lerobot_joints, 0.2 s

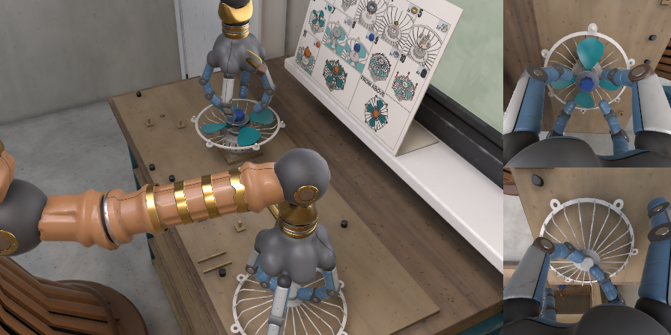R joints 78 5 -58 99 5 -101 26, 521 -436 63, 0 0 -100, 71 -70 0, 21, tips 0 -21 161, 131 0 169, 0 20 162, -131 0 170. L joints 27 71 -111 92 -111 71 -58, 630 38 156, 0 0 -100, -65 -76 0, 80, tips 0 50 179, 50 0 179, 0 -50 179, -50 0 179. Torso joints 572. Base. Camera 230 -881 819, 33 68 -65, 90 -43 0
{"right_j1.pos": 78.3, "right_j2.pos": 5.5, "right_j3.pos": -58.4, "right_j4.pos": 98.5, "right_j5.pos": 4.6, "right_j6.pos": -101.2, "right_j7.pos": 25.8, "right_grip.pos": 11, "right_thumb_x.pos": 0.0, "right_thumb_y.pos": -20.5, "right_thumb_z.pos": 161.4, "right_index_x.pos": 130.7, "right_index_y.pos": 0.2, "right_index_z.pos": 168.8, "right_middle_x.pos": 0.0, "right_middle_y.pos": 20.1, "right_middle_z.pos": 161.5, "right_ring_x.pos": -130.9, "right_ring_y.pos": -0.1, "right_ring_z.pos": 169.7, "left_j1.pos": 26.5, "left_j2.pos": 71.0, "left_j3.pos": -110.9, "left_j4.pos": 91.7, "left_j5.pos": -111.1, "left_j6.pos": 70.9, "left_j7.pos": -58.1, "left_grip.pos": 41, "left_thumb_x.pos": 0.0, "left_thumb_y.pos": 49.7, "left_thumb_z.pos": 178.7, "left_index_x.pos": 49.7, "left_index_y.pos": -0.1, "left_index_z.pos": 178.9, "left_middle_x.pos": -0.5, "left_middle_y.pos": -50.0, "left_middle_z.pos": 179.2, "left_ring_x.pos": -49.5, "left_ring_y.pos": -0.1, "left_ring_z.pos": 178.8, "t1.pos": 572.4, "forward.pos": 0.0, "left.pos": 0.0, "turn_left.pos": 0.0}

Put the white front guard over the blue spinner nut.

{"right_j1.pos": 77.8, "right_j2.pos": 6.0, "right_j3.pos": -58.1, "right_j4.pos": 100.3, "right_j5.pos": 5.1, "right_j6.pos": -103.2, "right_j7.pos": 26.2, "right_grip.pos": 3, "right_thumb_x.pos": 0.0, "right_thumb_y.pos": -17.4, "right_thumb_z.pos": 159.4, "right_index_x.pos": 123.0, "right_index_y.pos": 0.2, "right_index_z.pos": 173.6, "right_middle_x.pos": 0.0, "right_middle_y.pos": 14.1, "right_middle_z.pos": 157.5, "right_ring_x.pos": -126.8, "right_ring_y.pos": 0.0, "right_ring_z.pos": 172.0, "left_j1.pos": 26.5, "left_j2.pos": 71.0, "left_j3.pos": -110.9, "left_j4.pos": 91.6, "left_j5.pos": -111.0, "left_j6.pos": 70.9, "left_j7.pos": -58.1, "left_grip.pos": 41, "left_thumb_x.pos": 0.0, "left_thumb_y.pos": 49.7, "left_thumb_z.pos": 179.1, "left_index_x.pos": 49.8, "left_index_y.pos": 0.3, "left_index_z.pos": 179.2, "left_middle_x.pos": -0.5, "left_middle_y.pos": -50.0, "left_middle_z.pos": 179.2, "left_ring_x.pos": -49.7, "left_ring_y.pos": -0.1, "left_ring_z.pos": 178.7, "t1.pos": 572.6, "forward.pos": 0.0, "left.pos": -0.1, "turn_left.pos": 0.0}
